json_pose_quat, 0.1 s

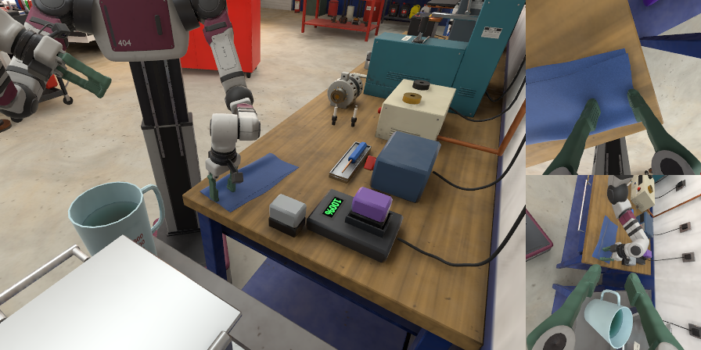R 406 -64 1208, -1 78 -63, 68 47 56, 40. L 445 183 899, -9 -7 -99, 56 -83 1, 45. Camera 1132 157 1453, -79 16 -59, 20 98 0
{"right": {"position": [0.406, -0.064, 1.208], "rotation": [0.161, -0.328, -0.842, -0.398], "gripper": 0.040}, "left": {"position": [0.445, 0.183, 0.899], "rotation": [0.020, 0.955, 0.292, -0.056], "gripper": 0.045}}

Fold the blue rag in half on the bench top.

{"right": {"position": [0.408, -0.064, 1.207], "rotation": [0.161, -0.328, -0.842, -0.397]}, "left": {"position": [0.443, 0.187, 0.895], "rotation": [0.017, 0.954, 0.293, -0.059], "gripper": 0.035}}
